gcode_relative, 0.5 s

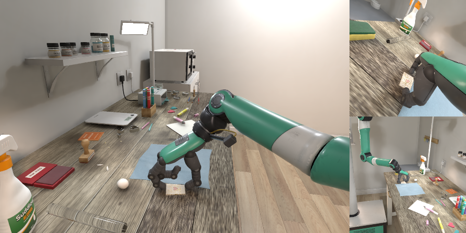R 433 -213 5, 2 0 -100, 97 23 2, 32, tips 24 21 138, 24 94 139, 8 54 93. Camera 337 301 401, 18 -93 -33, -98 -19 1

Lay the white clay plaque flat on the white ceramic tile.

G91 G1 X0.5 Y0.4 Z-3.3 A0.0 B0.0 C0.0 S28.7
M100 (thumb) -0.6 -0.6 1.2
M100 (index) 0.4 -3.9 -1.0
M100 (middle) 0.0 0.0 -0.9
